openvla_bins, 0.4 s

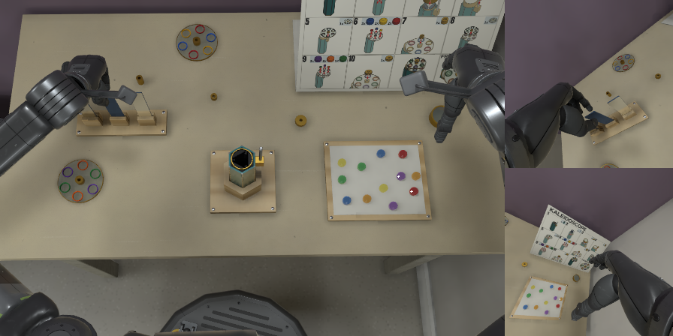R 284 -101 763, 0 31 95, 25 -92 30, 96, tips 15 -12 123, 21 106 124, 4 106 125, -13 107 122, -28 104 102. L -290 -148 1027, -1 30 95, 2 95 -30, 7, tips 15 -31 125, 16 -63 126, 6 -44 74, -10 -40 66, -21 -39 60. Base. Camera 1091, 1 -31 -95

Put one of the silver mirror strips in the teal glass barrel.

128 128 128 128 128 128 255 128 128 128 128 128 128 128 128 128 128 128 128 128 128 128 126 128 128 126 129 130 0 128 122 128 129 135 128 128 128 128 128 128 128 128 128 128 128 128 128
